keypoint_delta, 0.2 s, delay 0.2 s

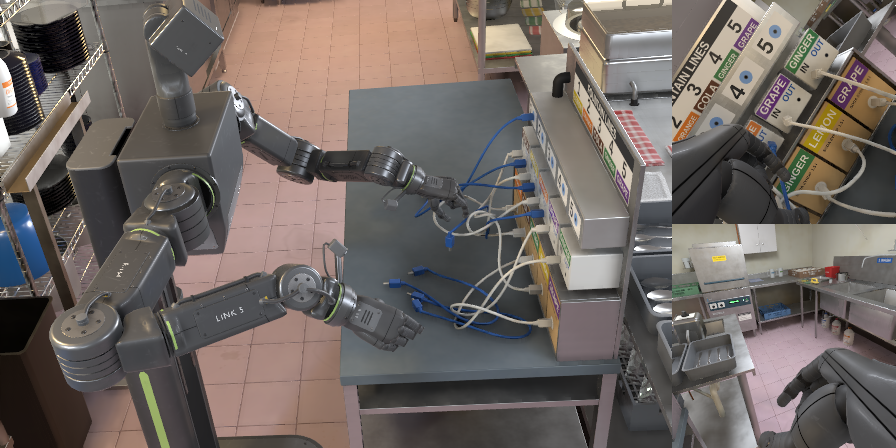R 39 817 936, 47 71 53, 75 0 -67, 15, tips 12 20 105, 13 59 106, 5 36 62, -8 33 55, -18 32 50. L 179 970 1459, 38 91 13, -90 34 27, 16, tips 13 -19 104, 13 -59 105, 6 -36 62, -9 -34 55, -18 -33 50. Base. Camera 1178, -5 55 83, 100 9 0

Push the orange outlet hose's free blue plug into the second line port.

R500500500503500497496500503t500500500i500500500m500500501l500500500 L488519486505489535500498516t500500500i500500500m500500500r500500500l500501499
